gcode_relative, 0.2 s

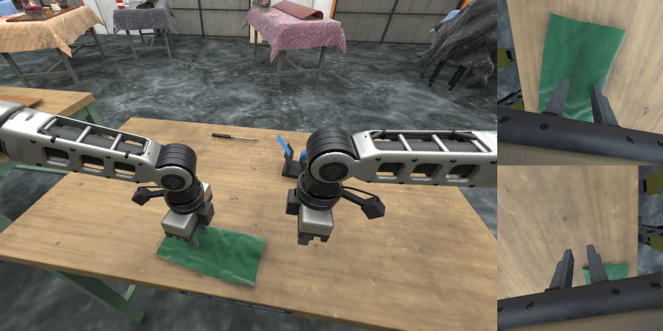R 351 -98 931, 0 0 -100, -99 13 0, 21. L 362 130 887, 0 0 -100, 97 -23 0, 34. Base. Camera 123 4 1325, 73 3 -68, 5 -100 0

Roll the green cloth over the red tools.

T2 G91 G1 X-5.3 Y0.3 Z-0.2 A0.0 B0.0 C0.0 S16.0
